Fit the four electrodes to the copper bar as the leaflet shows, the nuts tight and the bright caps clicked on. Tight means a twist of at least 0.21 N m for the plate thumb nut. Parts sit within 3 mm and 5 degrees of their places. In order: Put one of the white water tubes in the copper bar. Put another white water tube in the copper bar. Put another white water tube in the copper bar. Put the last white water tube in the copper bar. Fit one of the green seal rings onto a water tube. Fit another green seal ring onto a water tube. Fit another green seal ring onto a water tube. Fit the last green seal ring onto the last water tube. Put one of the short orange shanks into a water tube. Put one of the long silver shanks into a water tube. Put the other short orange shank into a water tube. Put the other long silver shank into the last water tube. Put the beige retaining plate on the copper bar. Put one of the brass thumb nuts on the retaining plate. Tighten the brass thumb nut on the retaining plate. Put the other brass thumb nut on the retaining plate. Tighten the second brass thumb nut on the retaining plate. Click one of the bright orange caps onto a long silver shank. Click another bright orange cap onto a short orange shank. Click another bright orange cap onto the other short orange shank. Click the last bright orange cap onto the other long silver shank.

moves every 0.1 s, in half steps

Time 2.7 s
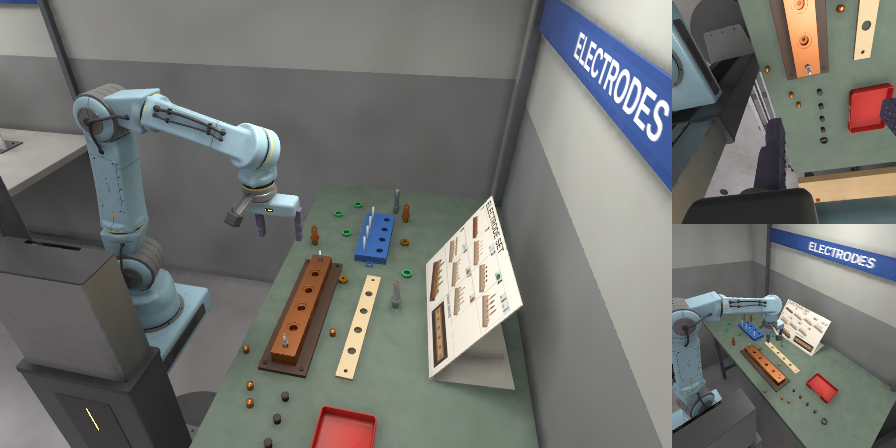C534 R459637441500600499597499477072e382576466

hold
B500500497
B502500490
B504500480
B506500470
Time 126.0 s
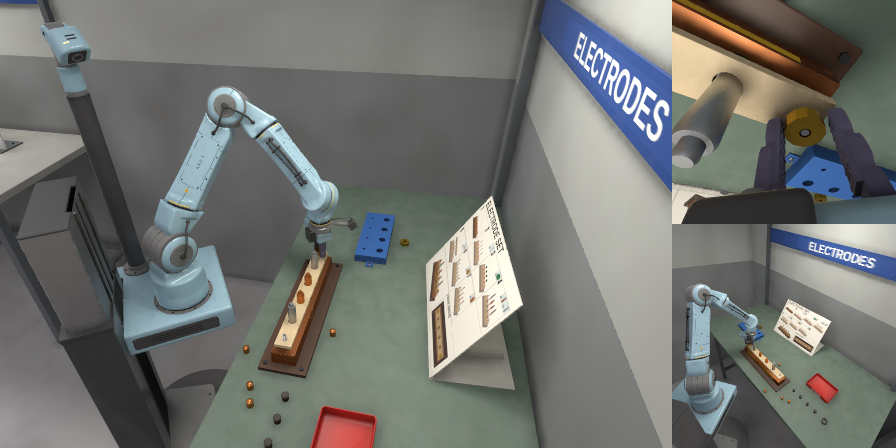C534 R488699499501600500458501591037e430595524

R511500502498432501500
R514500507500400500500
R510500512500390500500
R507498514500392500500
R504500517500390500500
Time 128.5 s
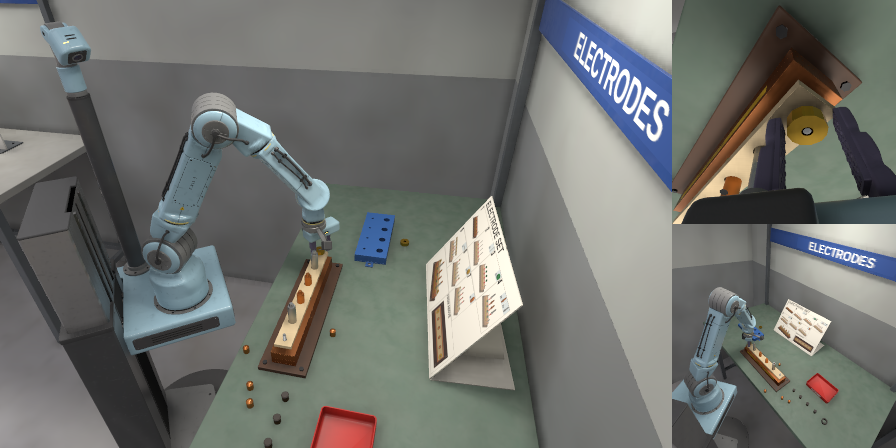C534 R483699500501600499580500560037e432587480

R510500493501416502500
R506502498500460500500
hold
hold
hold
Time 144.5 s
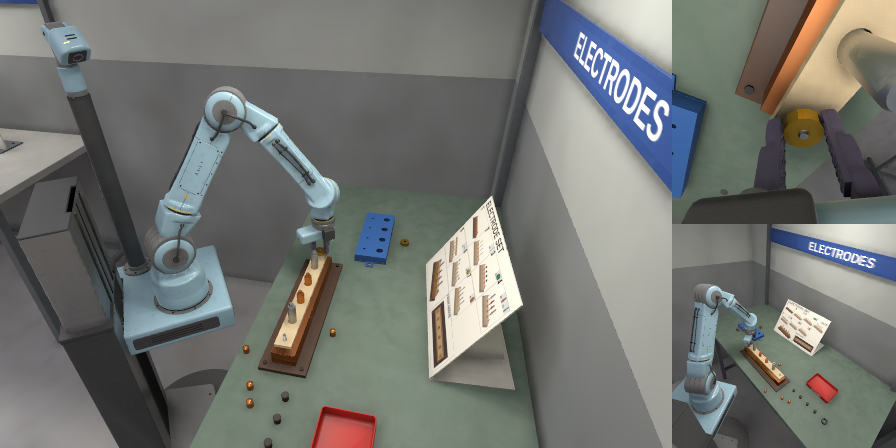C534 R489700504501600499409501459028e432590508

R498500497500540500500
R498500494500552500500
R499500491501582502500
R498500489501592502500
R496500493500564500500
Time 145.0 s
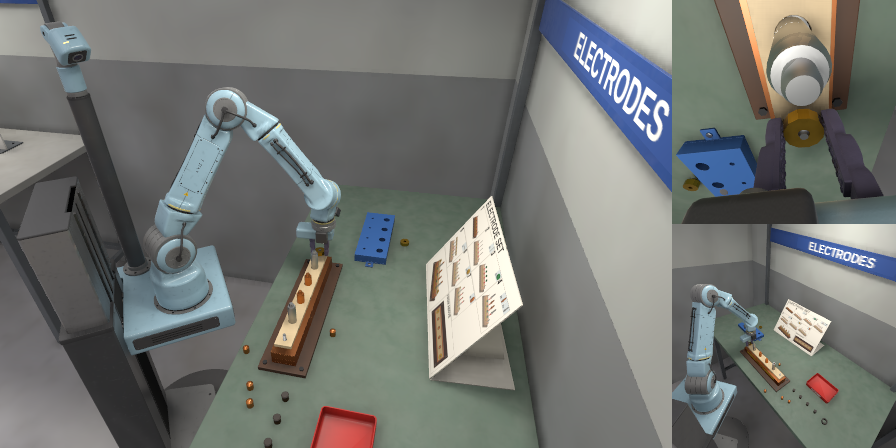C534 R489700502501600499401501517028e431592513

R498500497500532500500
R497500499500522500500
R497500499500522500500
R497500499500520500500
R496500498500526500500
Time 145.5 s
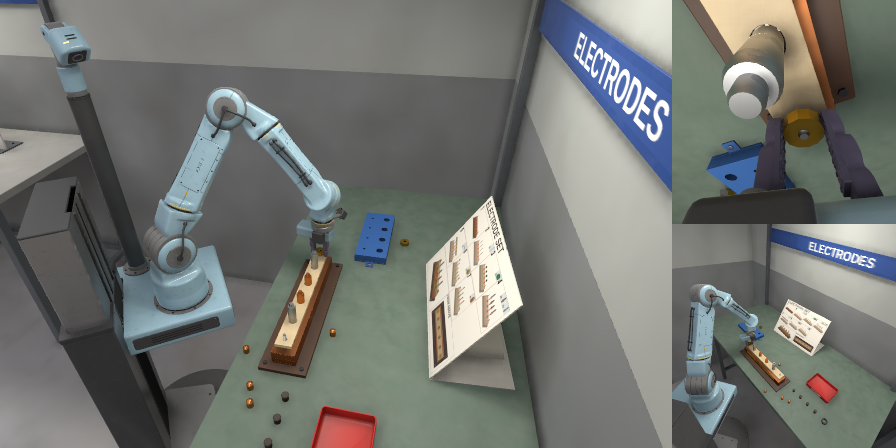C534 R489700501501600499409501541028e431592516

R495500496500544500500
R494500494500558500500
R494500494500564500500
R492500496500564500500
R492500496500562500500
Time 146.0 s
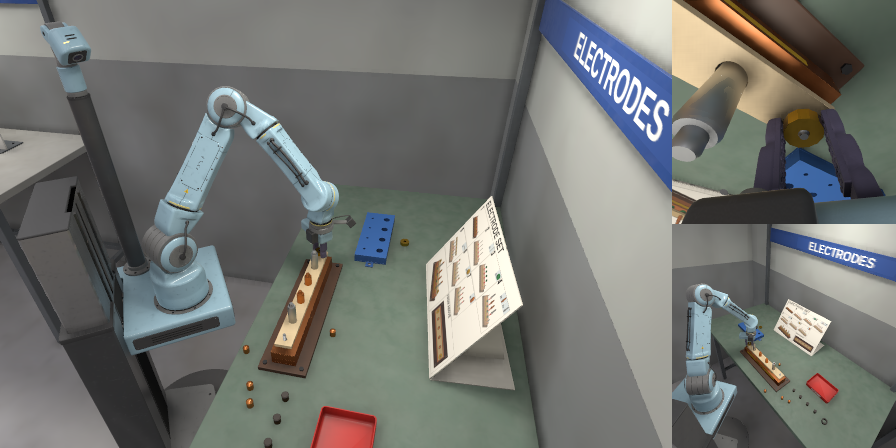C534 R488700500501600499446501584028e430594521

R492500496500564500500
R492500498500564500500
R492500498500558500500
R496500498500540500500
R503500501500486500500
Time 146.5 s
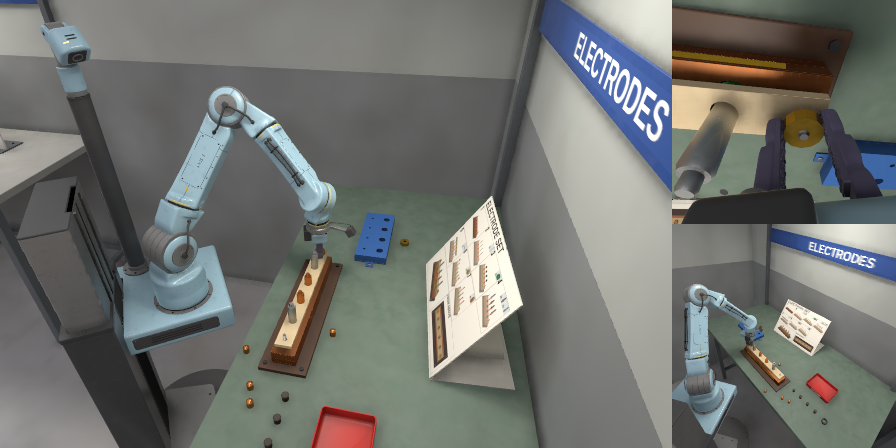C534 R486700499501600499489501599028e429597528

hold
hold
R500500500
hold
R500500500500508500500
R497500499500534500500
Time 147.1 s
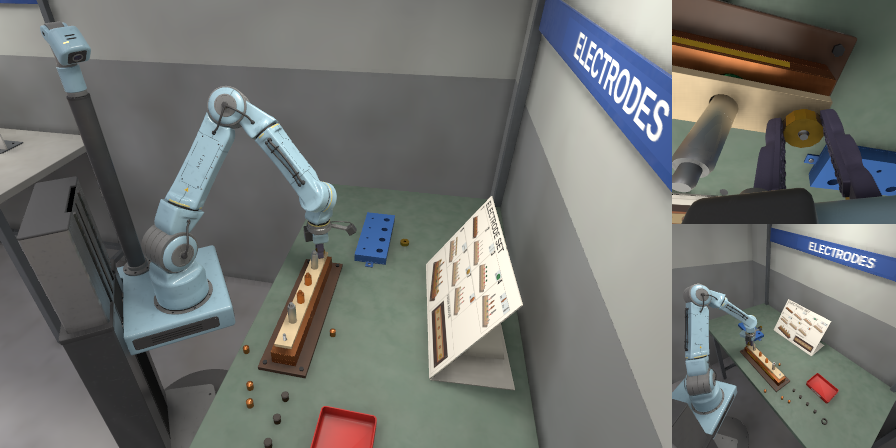C534 R486700499501600499481501598028e429596527

R494502499500556500500
R496502501500556500500
R497502499500546500500
R499502498500528500500
hold
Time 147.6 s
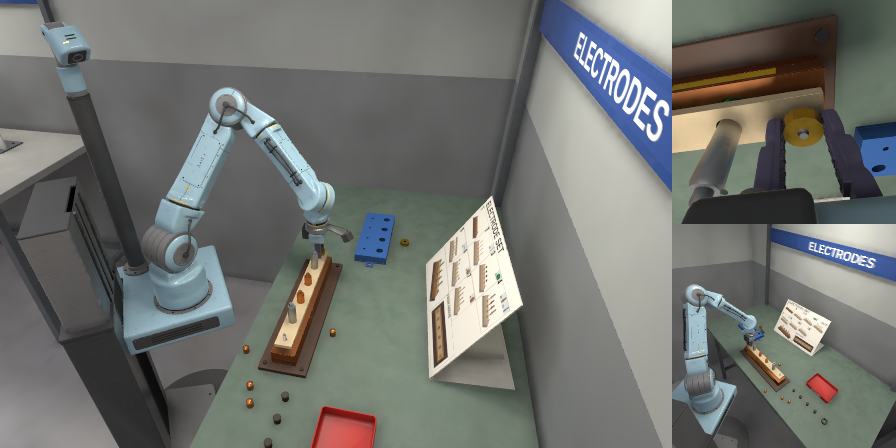C534 R485700499501600499518500598028e429599533

hold
R501502497500504500513
R499502496
hold
hold
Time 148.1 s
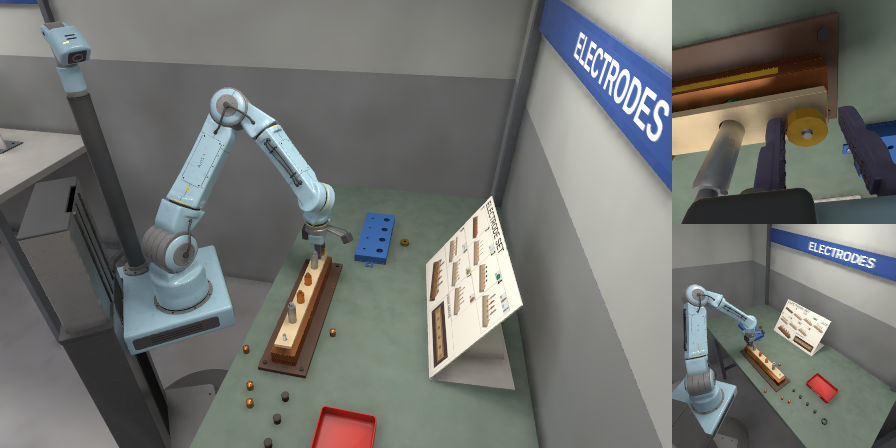C534 R485700499501600500521500598041e429599533

hold
hold
hold
R499480498500498500500
R502460499500488500500
R517464508500458500500
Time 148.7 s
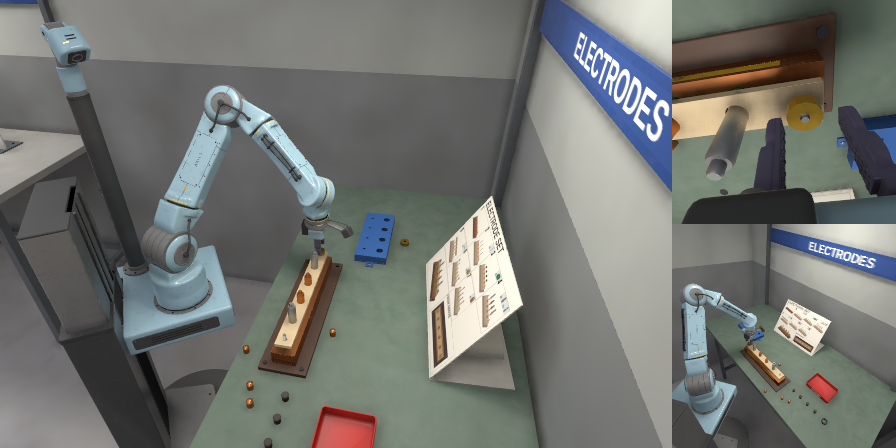C534 R485694499501600500513500599041e426597532

R535480520500426500500
R550492529500410500500
R556498535500406500500
R564504539500406500500
R565508541500408500500
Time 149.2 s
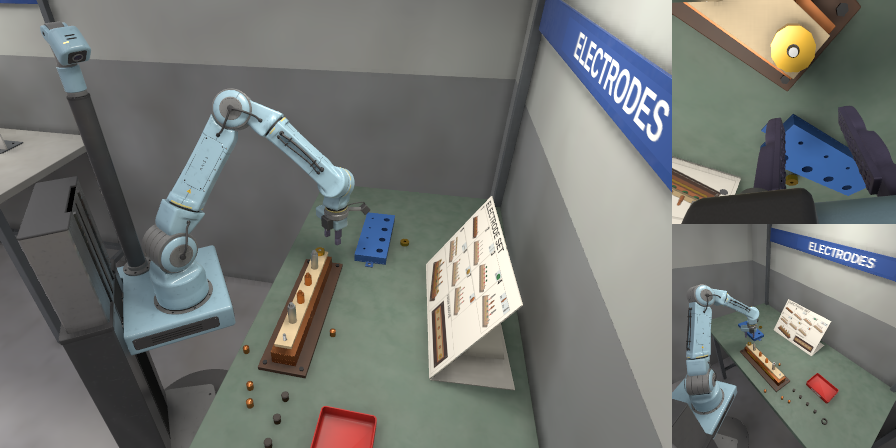C534 R500693508501600499433501575041e432597525

R569510543500406500500
R569512543500408500500
R569514543500408500500
R569516543502408499500
R572518544502406499500
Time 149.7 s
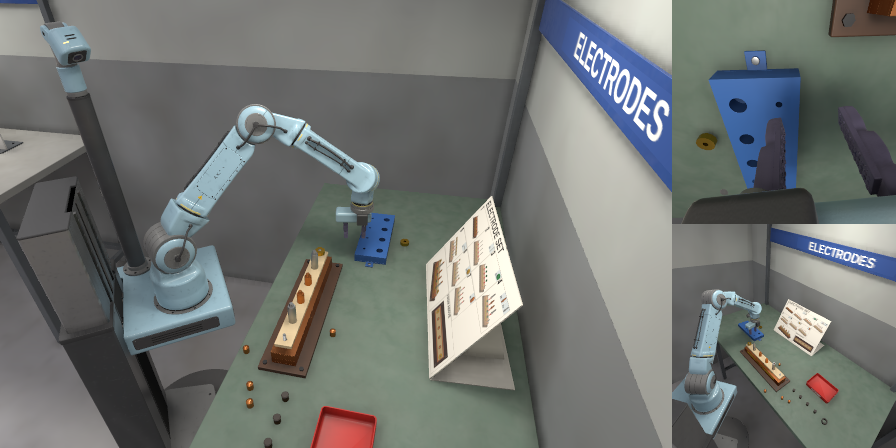C534 R518697519500600499400500504041e446605521

R572520544500406500500
R569522543500408500500
R569522543502404499500
R568524541502406499500
R566524543499408498500
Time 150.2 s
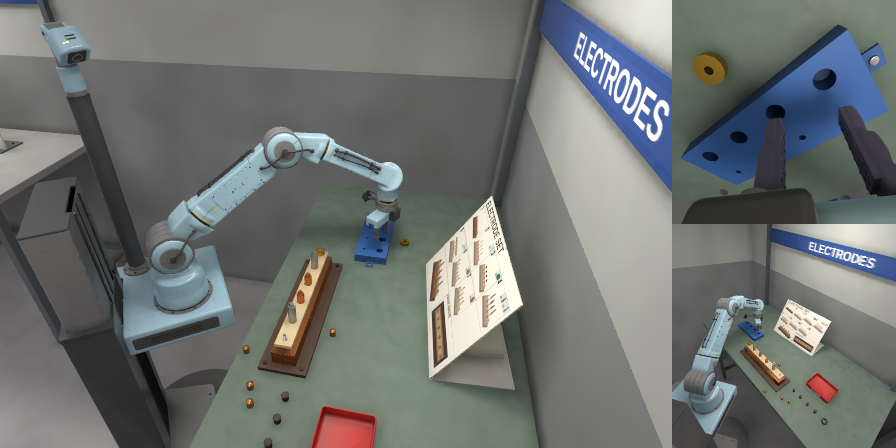C534 R537702531500600500435500424041e462621518

R564528542499408498500
R561530539502408499500
R551530531502414499500
R541530526500422500500
R525524517500444500500
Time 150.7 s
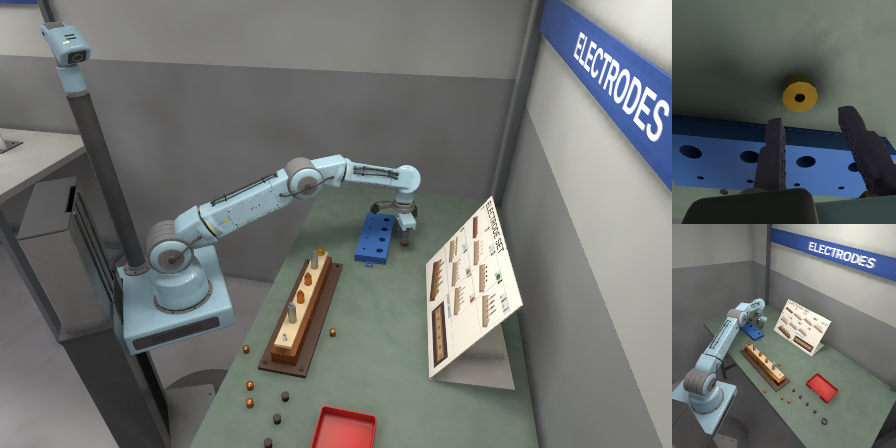C534 R552710540501600499513499401041e475644517

R513518508500466500500
R502506503501484497500
hold
R500500500500500500500
hold
